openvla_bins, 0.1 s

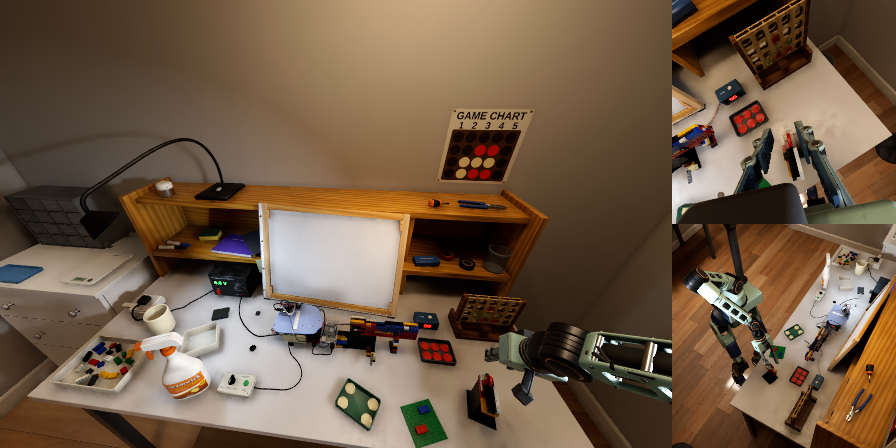R 441 364 599, 19 55 81, 91 20 -35, 39. Base. Head 22 30. Camera 825, 0 -87 -50

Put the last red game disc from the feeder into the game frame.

129 135 131 132 127 126 66 128 128 128 128 128
